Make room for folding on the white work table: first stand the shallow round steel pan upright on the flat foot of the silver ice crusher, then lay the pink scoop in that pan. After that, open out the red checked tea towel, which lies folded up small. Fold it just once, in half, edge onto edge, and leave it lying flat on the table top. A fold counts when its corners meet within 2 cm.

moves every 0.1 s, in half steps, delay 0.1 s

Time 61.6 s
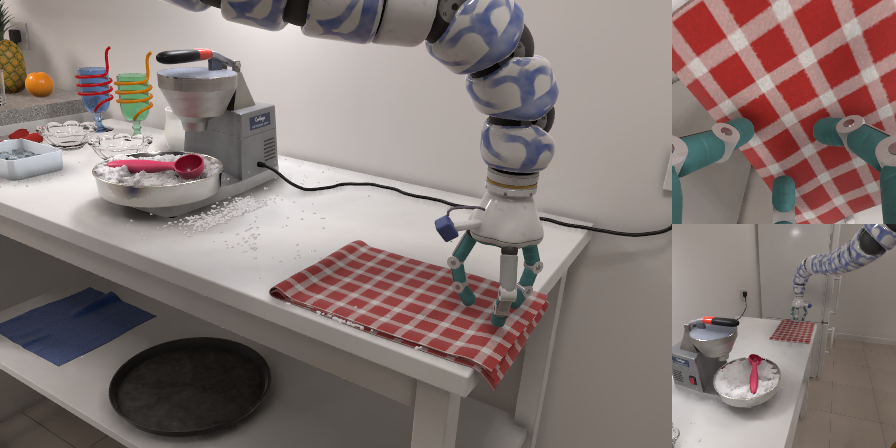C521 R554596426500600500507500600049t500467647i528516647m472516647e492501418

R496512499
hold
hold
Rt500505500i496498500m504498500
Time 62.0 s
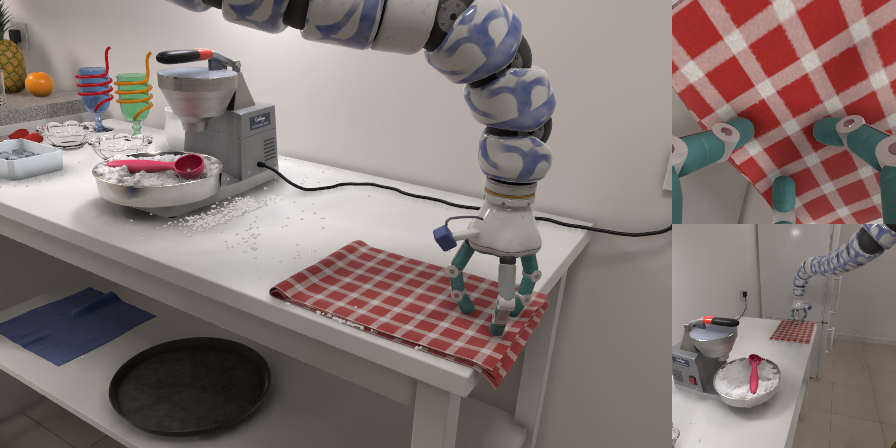C521 R554597426500600500506500600049t500467647i528516647m472516646e492502419

hold
Rt500505500i496498500m504498500
Rt500506500i496497500m504498500
Rt500506500i496497500m504498500
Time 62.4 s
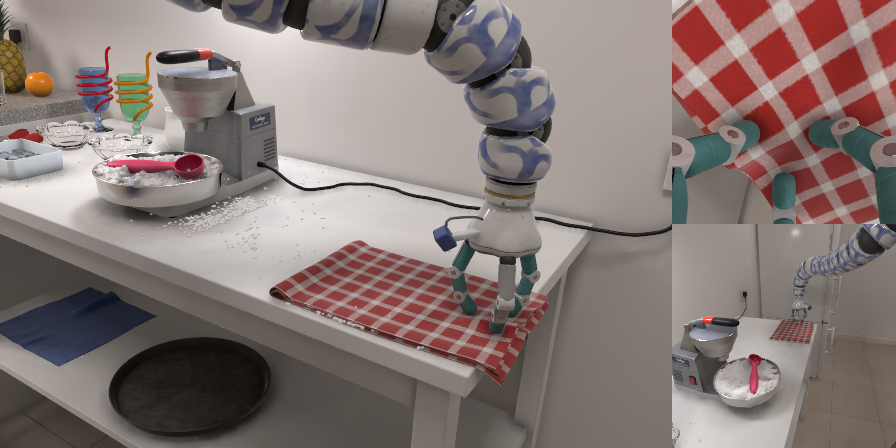C521 R554597426500600500506500600040t500473647i524514647m475514646e492502419

Rt500506500i496497500m504498500
Rt500506500i495498500m504497500
Rt500506500i495498500m504497500
Rt500506500i495497500m504497500
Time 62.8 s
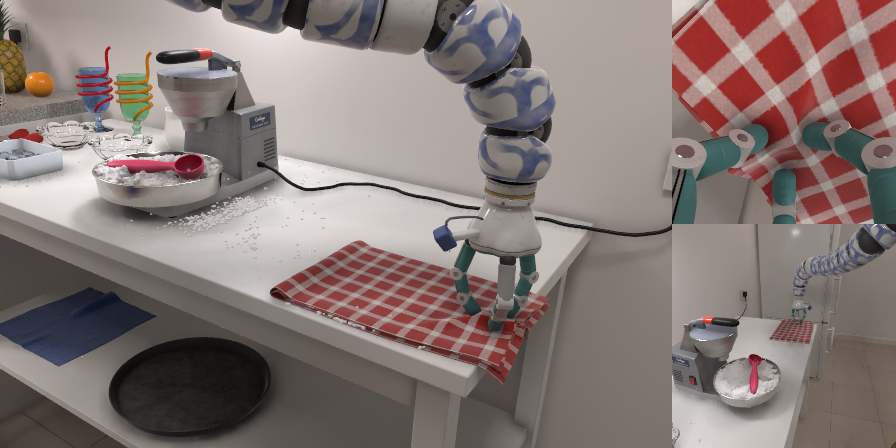C521 R554597426500600500506500600029t500480647i519511647m479512647e492502419

Rt500507500i495497500m505497500
Rt500507499i495497499
Rt500507499i494497499m505497499
Rt500507499i494496499m506497499
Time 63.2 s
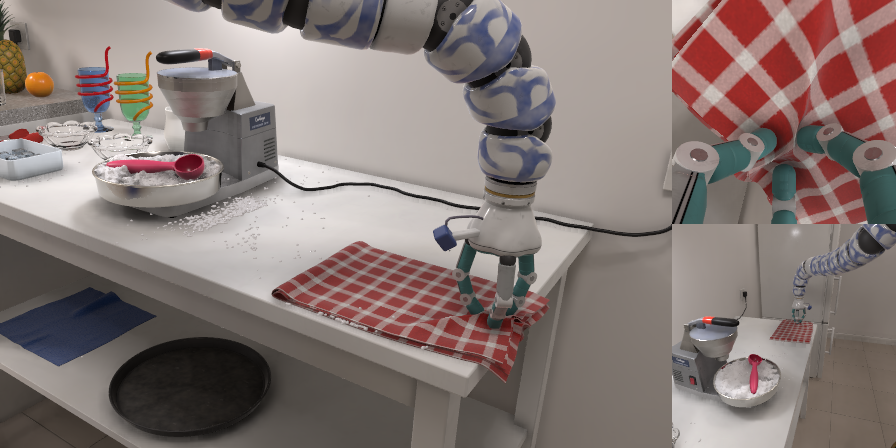C521 R554597426500600500506500600019t500487647i516509647m482510647e492502419

Rt500506499m505497499
Rt500506499i494496499m505497500
Rt500501499i498499499m505497500
Rm505496499
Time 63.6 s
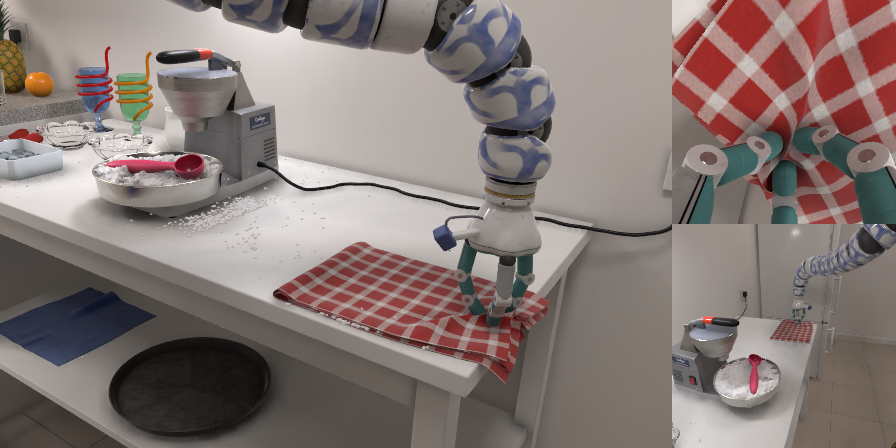C521 R554597426500600500506500600013t500490647i514508648m486509648e492502419

Rm507496499
Rt500505497i492496496m507496496
Rt500518490i477487485m522487485
Rt500528481i465480471m534480470
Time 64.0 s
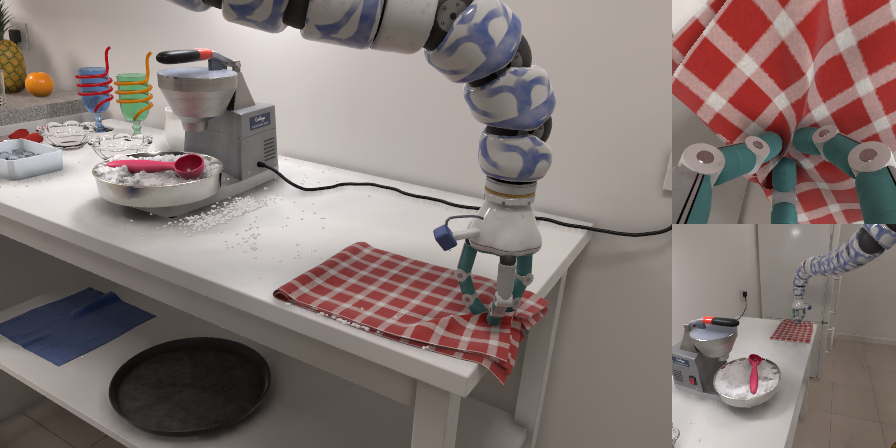C521 R554597426500600500506500600007t500490646i511506646m490507646e492502419

Rt500531477i464479466m536478465
Rt500531477i467480468m533478466
Rm532478467
hold
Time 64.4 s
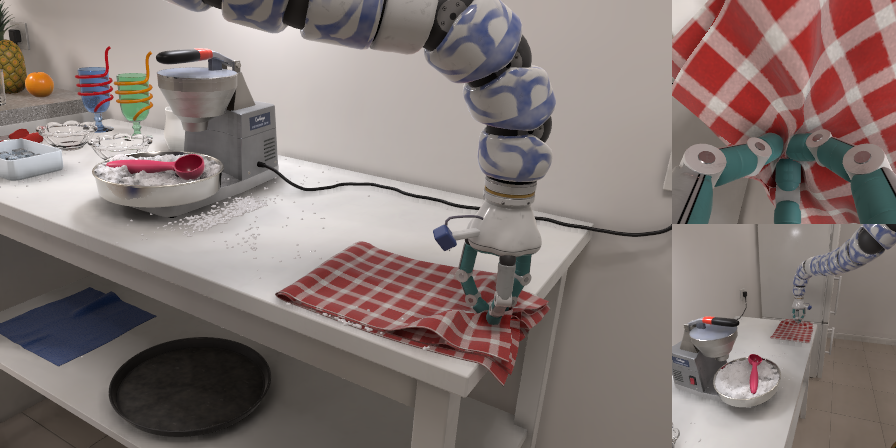C521 R554597426500600500506500600003t500491646i508505644m494507645e492502419

hold
R496484501500498500500
R494468502
R492450503499496498500
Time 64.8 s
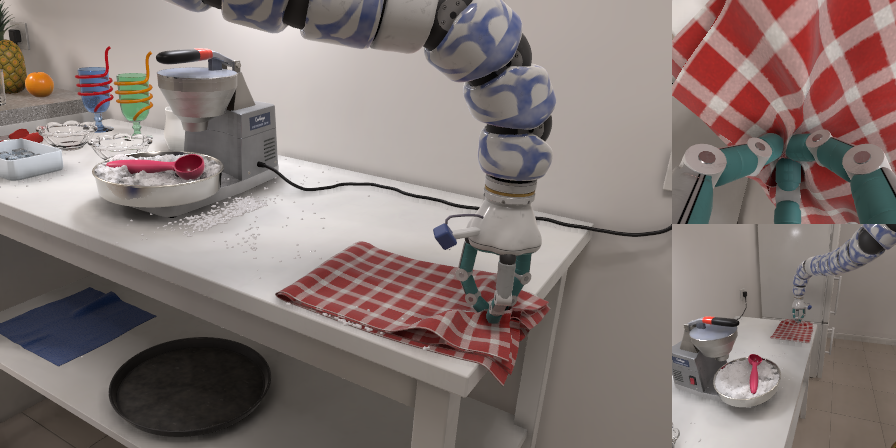C521 R554595427500600500506500600002t500491646i508505644m494507645e492502418

R488442502500494500500
R485434505502492499500
R484430510502492499500
R481426511502490499500
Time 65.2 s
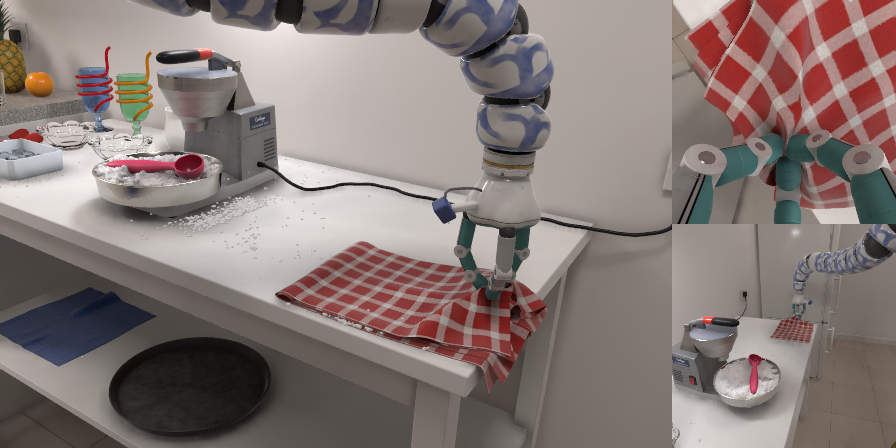C521 R553586428501600500502500600002t500491646i508505644m494507645e489499411

R476426510501490502500
R477432514501490502500e496482463
R480444509
R487464505501496502500
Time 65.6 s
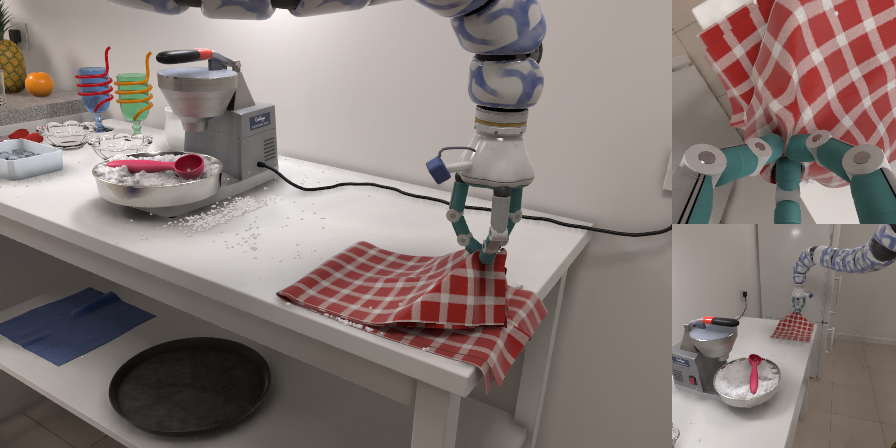C521 R549574430501600499497501600002t500491646i508505644m494507645e488496404

hold
hold
R495496498
hold
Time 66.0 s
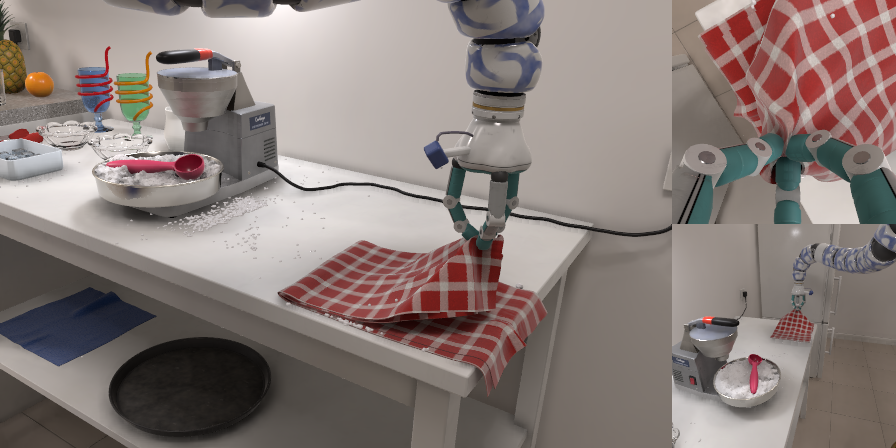C521 R549573430500600500496500600002t500491646i508505644m494507645e488495404

hold
hold
hold
hold
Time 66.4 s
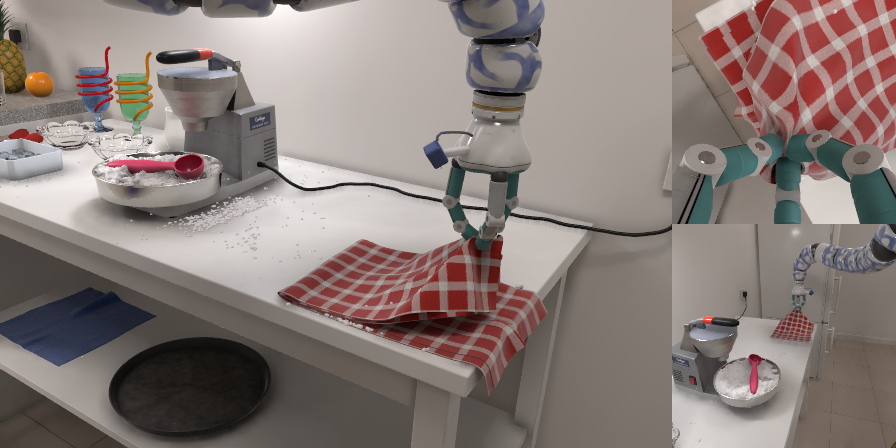C521 R549573430500600500496500600002t500491646i508505644m494507645e488495403

hold
hold
hold
hold
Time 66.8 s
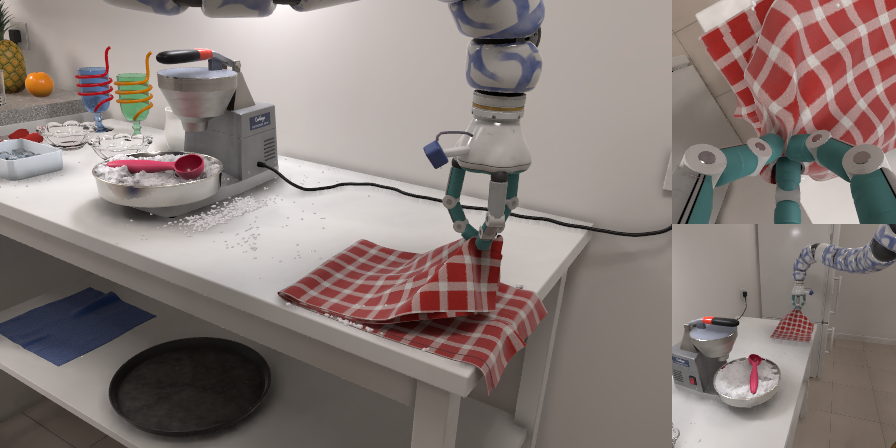C521 R549573430500600500496500600002t500491646i508505644m494507645e488495403

hold
hold
hold
hold
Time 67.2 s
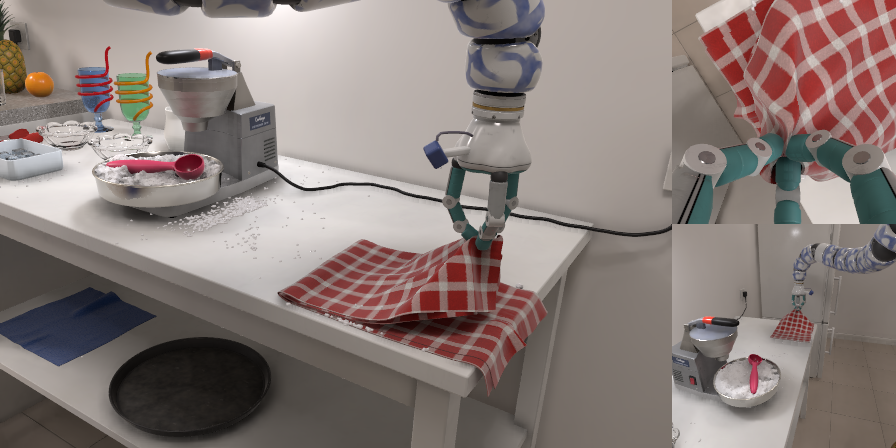C521 R549573430500600500496500600002t500491646i508505644m494507645e488495403

hold
hold
hold
hold
hold
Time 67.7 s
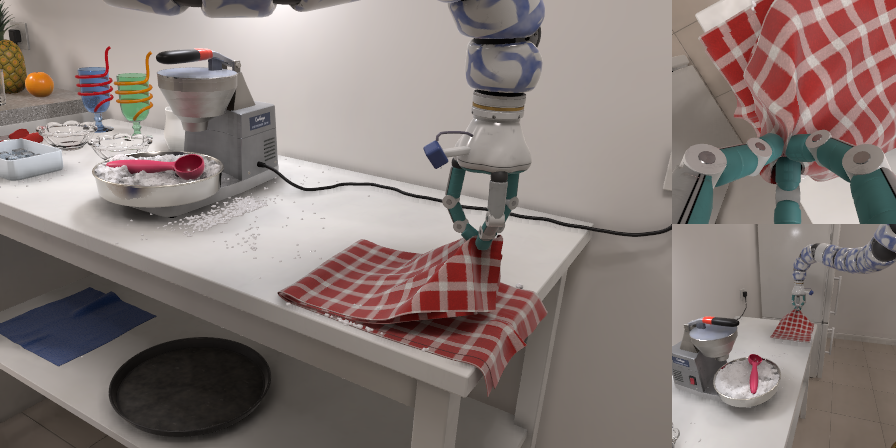C521 R549573430500600500496500600002t500491646i508505644m494507645e488495403

hold
hold
hold
hold
hold
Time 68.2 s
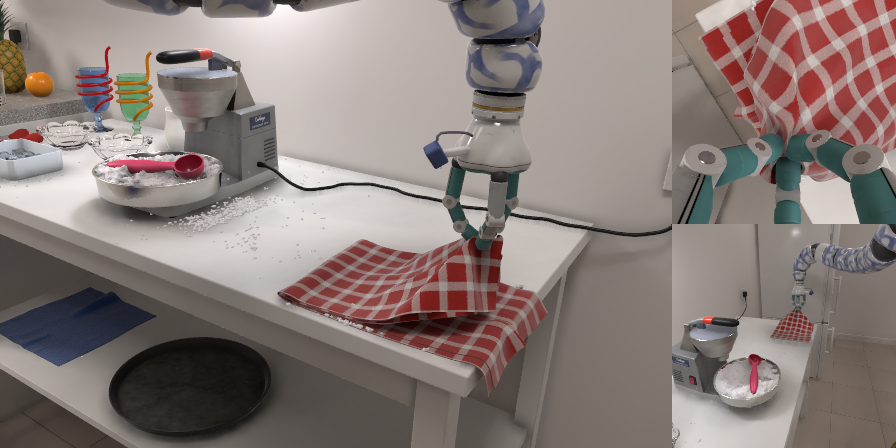C521 R549573430500600500496500600002t500491646i508505644m494507645e488495403

hold
hold
hold
hold
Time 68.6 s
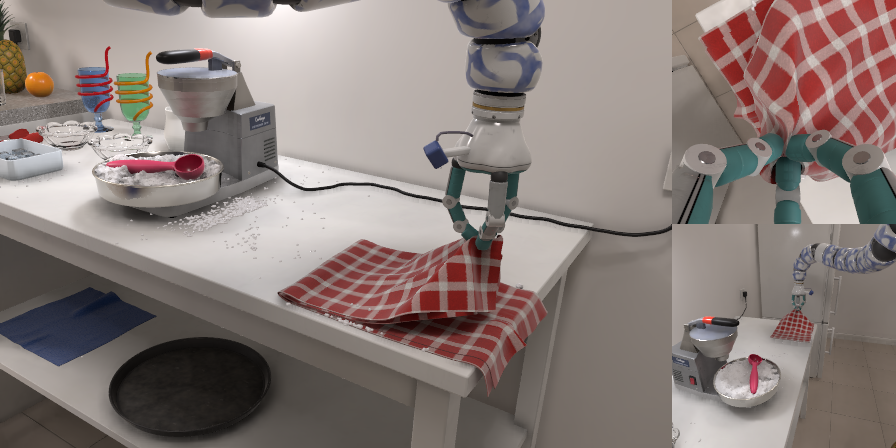C521 R549573430500600500496500600002t500491646i508505644m494507645e488495403

hold
hold
hold
hold
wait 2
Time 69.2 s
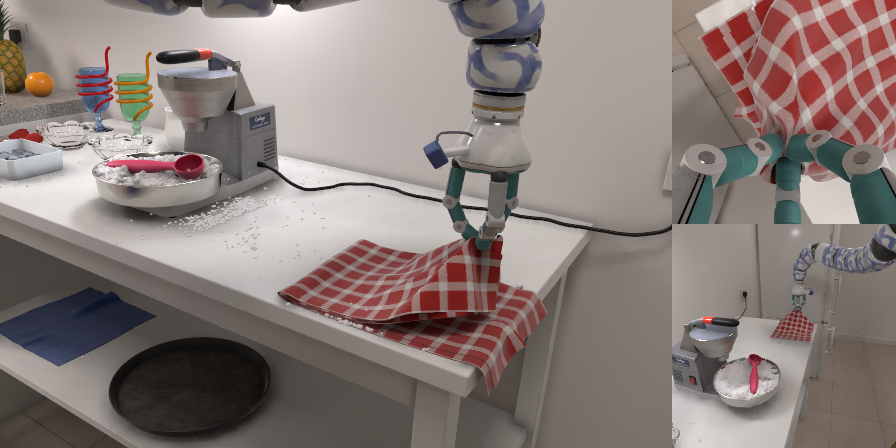C521 R549573430500600500496500600002t500491646i508505644m494507645e488495403

hold
hold
hold
hold
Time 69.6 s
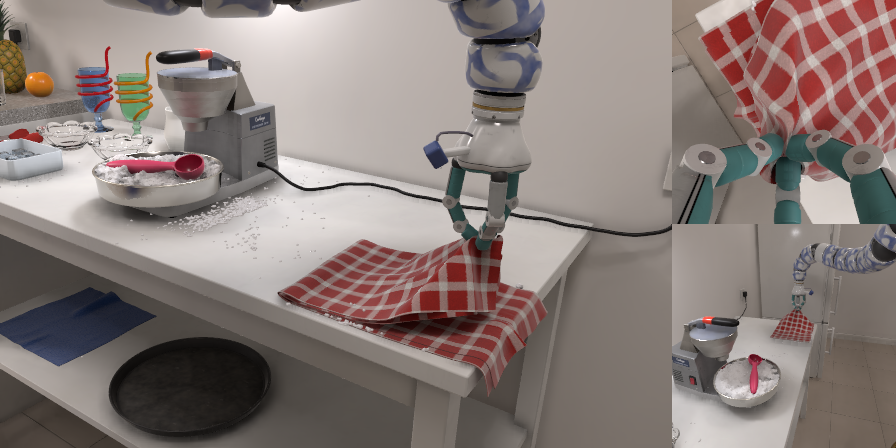C521 R549573430500600500496500600002t500491646i508505644m494507645e488495403

hold
hold
hold
R486480509500498500500
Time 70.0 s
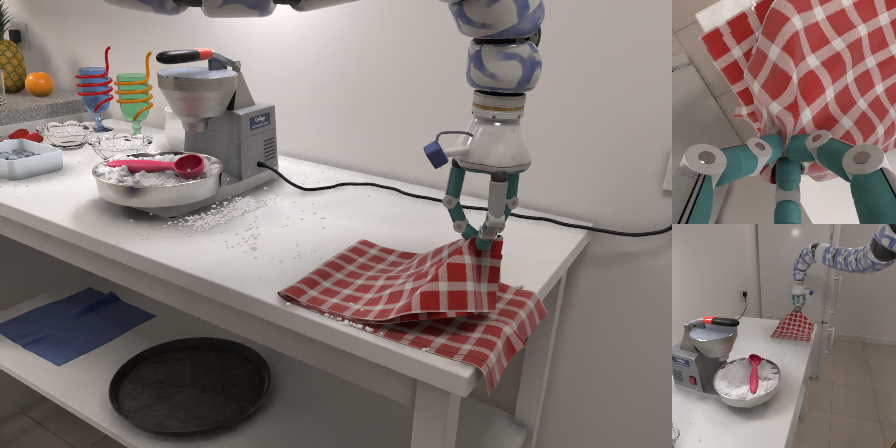C521 R549573430500600500496500600002t500491646i508505644m494507645e488495403

R474462517500496500500
R457440528500494500500
R445426536502492499500i468481469
R433420544502492499500
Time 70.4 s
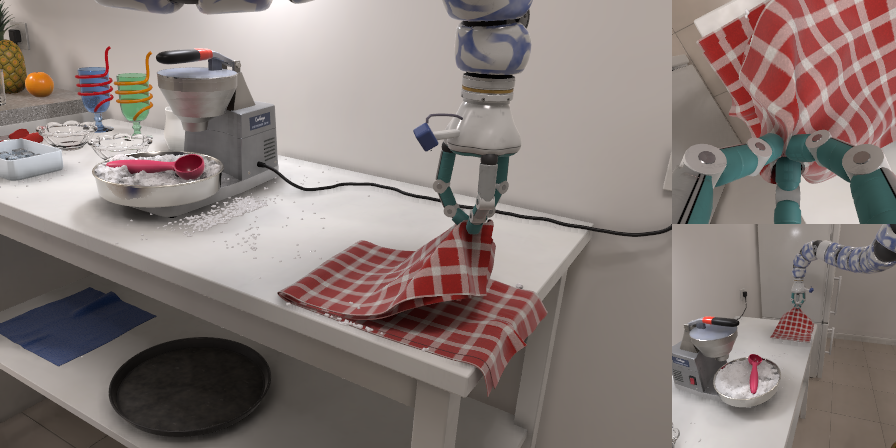C521 R543565433500600499494501600002t500491646i508505644m494507645e486493399

R424420550502490499500
R419428553501490502500e489486487
R415434555501488502500e486488496
R411442556501488504500e487480500
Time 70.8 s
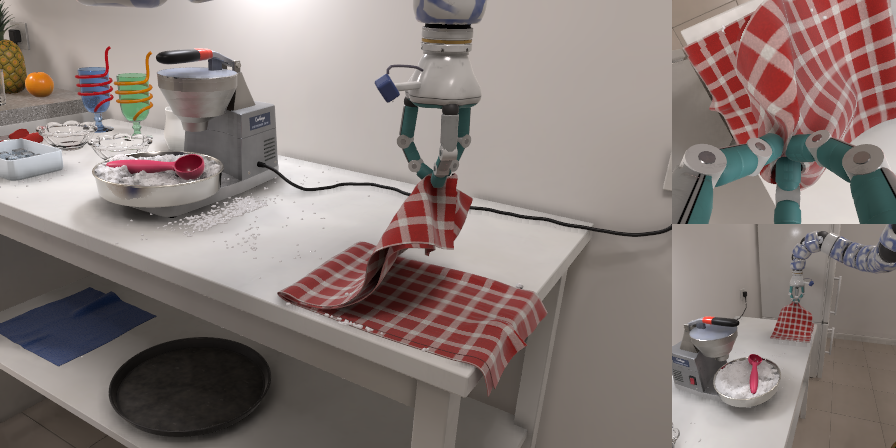C521 R531554441501600499488501599002t500491646i507505644m494507645e483489396

R410448559501486502500
R406456558501486504500
R403462561501486502500
R401470564501486504500e486468515
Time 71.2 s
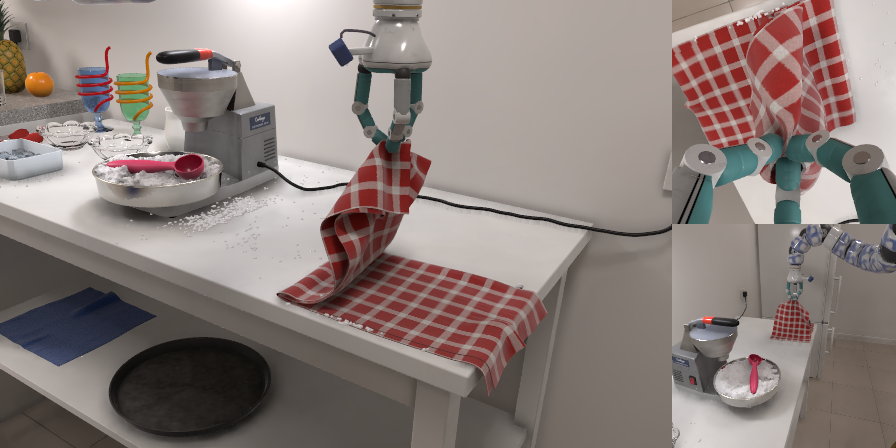C521 R516546451501600499481501598002t500491646i507505644m494507645e481485396

R398478567501486502500
R398486565501486502500e485482529
R396490566501486502500e482490534
R398498565501486502500
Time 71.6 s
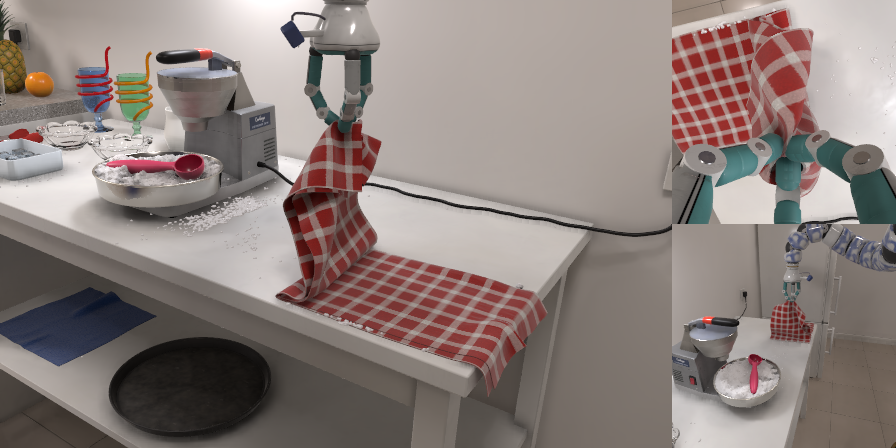C521 R498544462501600499472501596002t500491646i507505644m494507645e478481400

R398504565501486502500
R400512564503486501500e477520544
R400518564503486501500e477522548
R401524564501486502500e473526552
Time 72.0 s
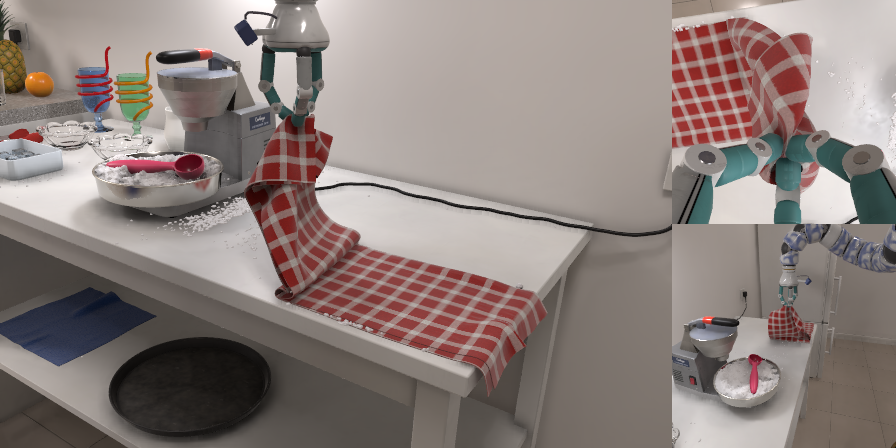C521 R484546471501600500466501594002t500491646i507505644m494507645e474483408

R403532561501488502500e470532555
R406540560501488502500e468536554
R408548557501488502500e463540553
R411554554501488502500e462540549
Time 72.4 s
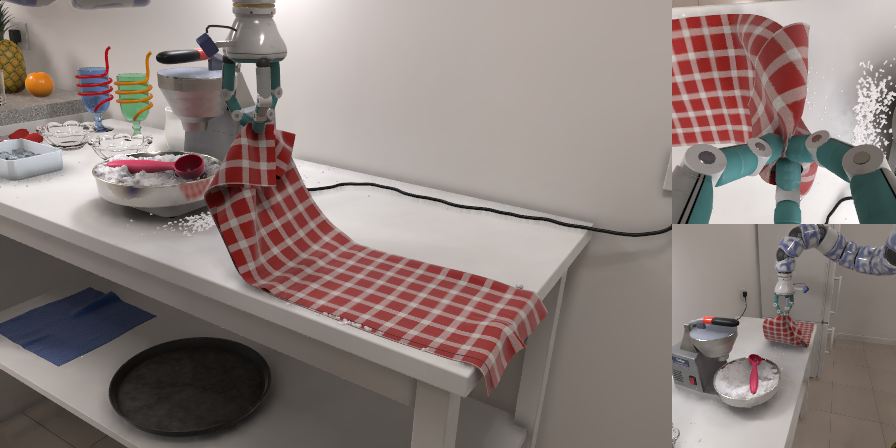C521 R469552481500600500460500591002t500491646i507505644m494507645e469489417

R414560551500488500500
R420568549502488499500
R423574546502488499500
R430582541502490499500
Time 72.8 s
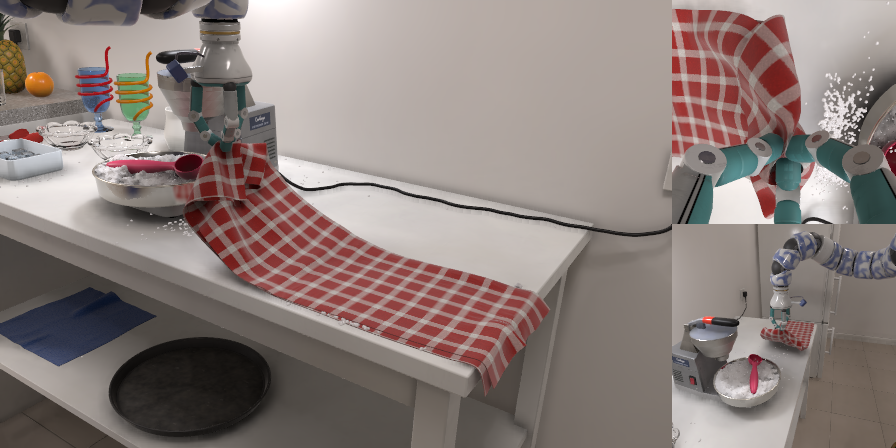C521 R455565491500600500453500588002t500491646i507505644m494507645e462496425

R437586539502492499500
R449586530502494499500
R457582523502494499500
R470574517e476534515
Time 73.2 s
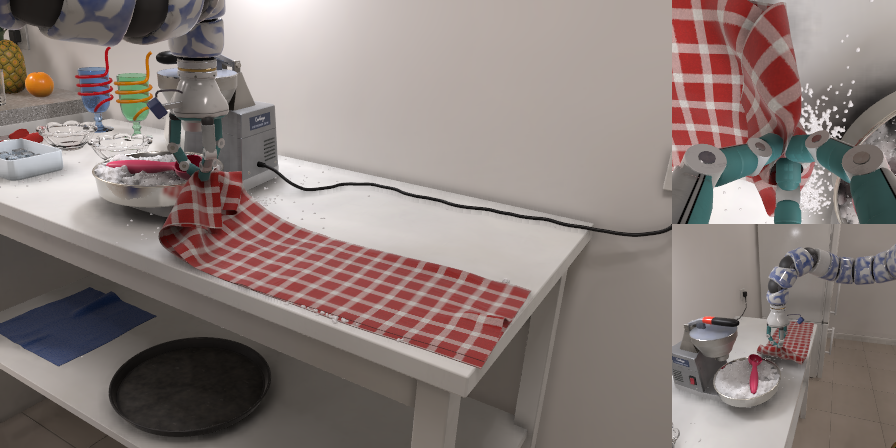C521 R447577495500600500450500586002t500491646i507505644m494507645e455505430

R479566512
R482560510502498499500
R486558507
R489558504500498500500
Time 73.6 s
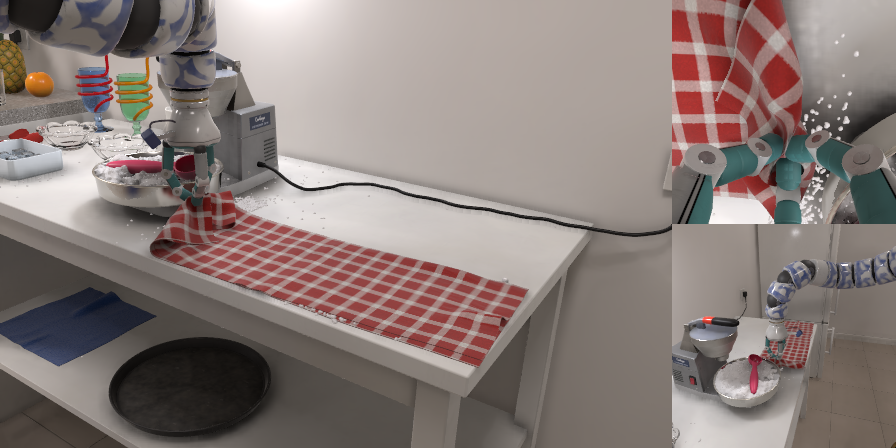C521 R444588498500600500449500586002t500491646i507505644m494507645e452510433

R488552502
R491534503
R494518502501498497500
hold
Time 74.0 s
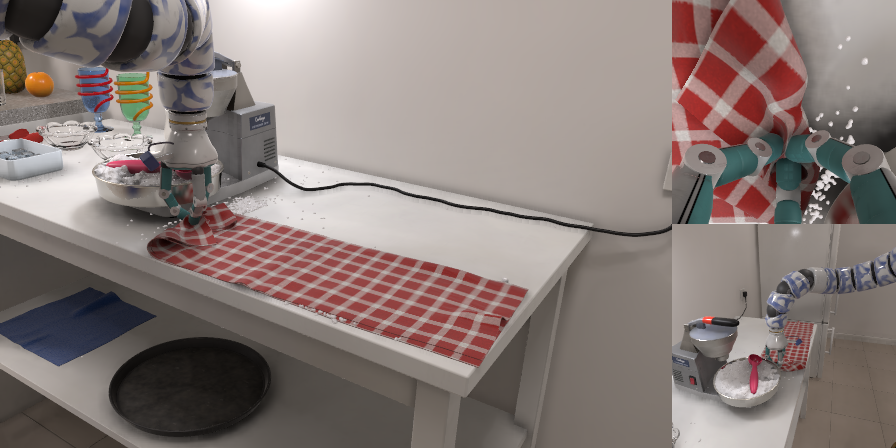C521 R443595498500600500448500585002t500491646i507505644m495507645e450513433

R497500499
hold
hold
Rt500530478i469481470m530478468
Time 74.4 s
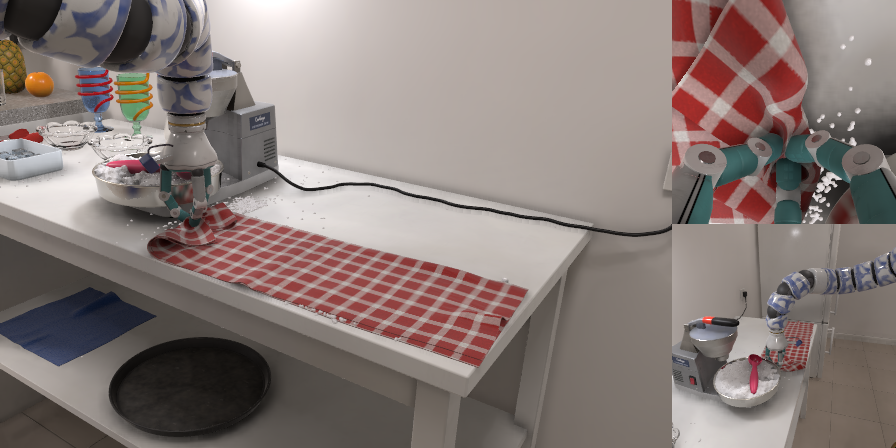C521 R443595498500600500448500585002t500491646i507505644m495507645e450514433

Rt500520485i477486481m522483479
Rt500500496i497498496m502495495
Rt500486501i512507503m486504502
Rt500484502i515509504m483507503
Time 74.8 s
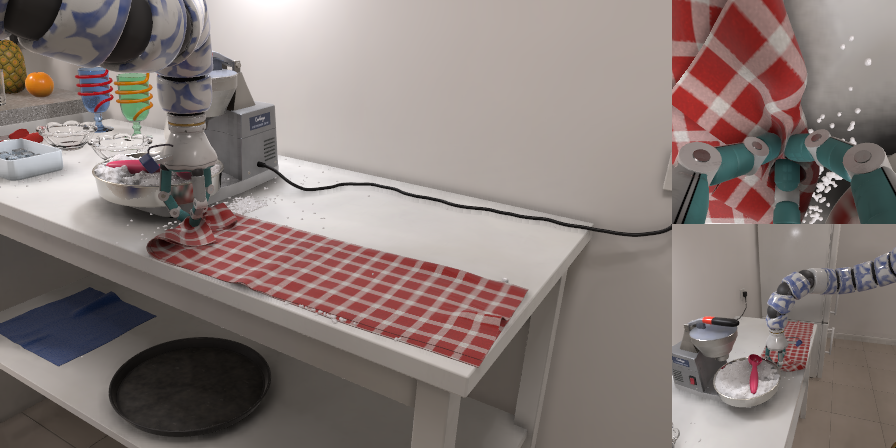C521 R443595498500600500448500585014t500483645i512507644m488508644e450514433

Rt500485502i515510504m484507503
Rt500494500i507504501m493504501
Rt500499500i502501500
Rt500502500i499499500m501500500
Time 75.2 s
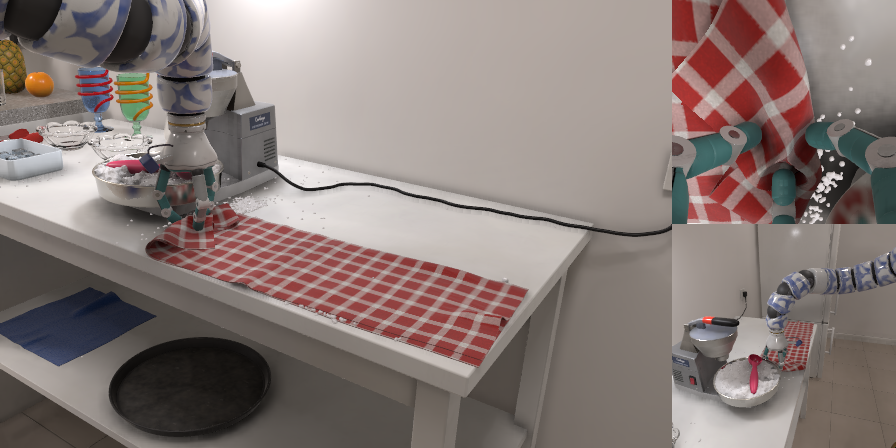C521 R443595498500600500448500585036t500474646i522513647m478513646e450514433

Rt500503499i495497498m504497498
Rt500507498i490494496m510494496
Rt500509497i488493495m512493495
Rt500506498i493496497m507496497
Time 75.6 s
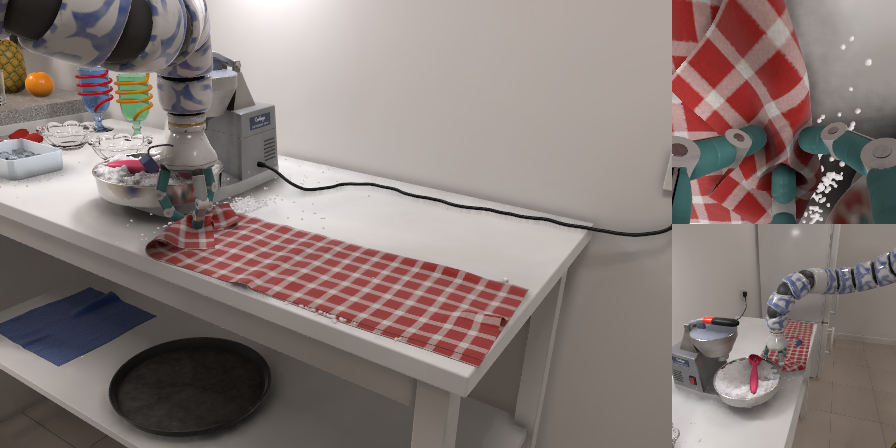C521 R443595498500600500448500585019t500481644i514508643m486508643e450514433

Rt500502500i498499500m502499500
Rt500499501i502501502m498501502
Rt500498501i503502502m497502502
Rt500498501i502501502m497502502
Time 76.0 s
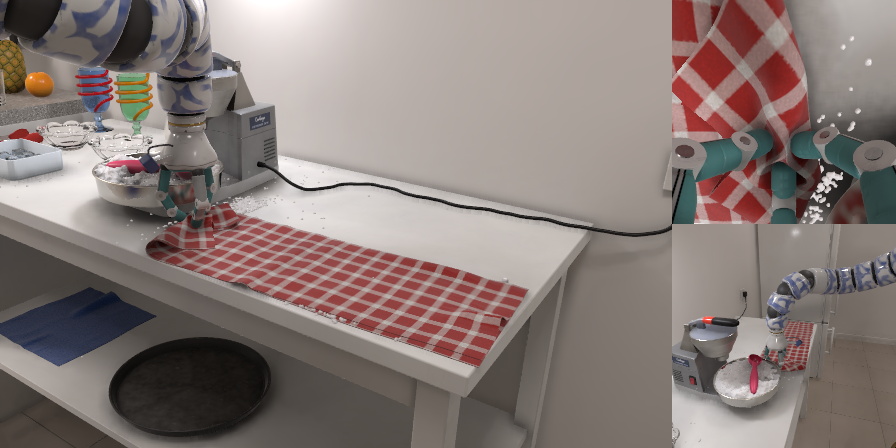C521 R443595498500600500448500585017t500482645i513508644m487507644e450514433

R498500501i502501501
Rt500499501i502501501
Rt500499501m499501501
Rm499501501
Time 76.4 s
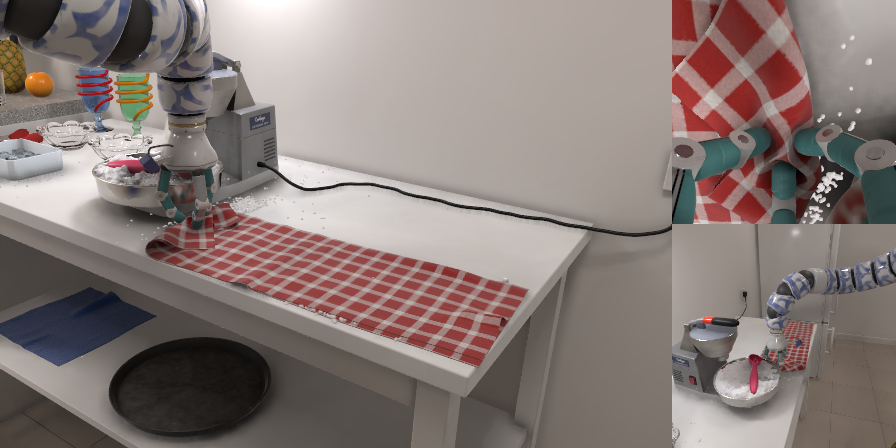C521 R443596498500600500448500585021t500480646i515509645m485509645e450514433

hold
hold
R499478498t500499500i502501501m498501500
R500456494t500494501i506504502m494503501
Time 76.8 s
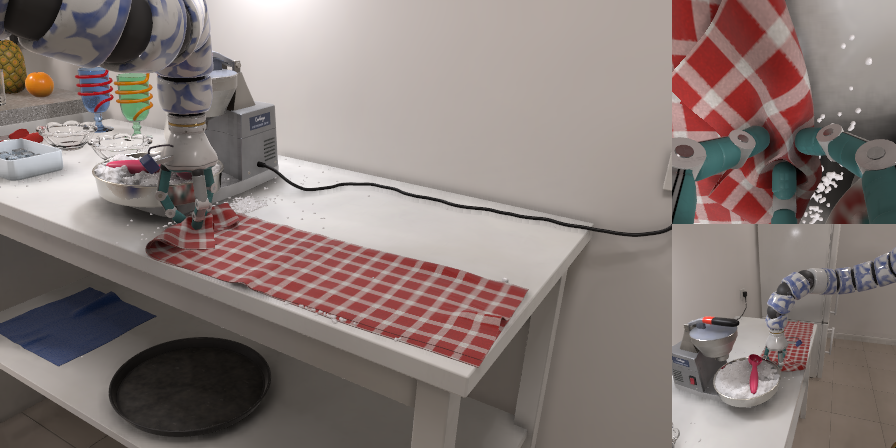C521 R443594498500600500448500585024t500479646i516510646m483510646e450513433

R502436489500502500500t500489501i511506501m489506501
R506426481t500488500i512507500m489506500
R514422466500504500500m492505500e528454465
R522422446498504501500
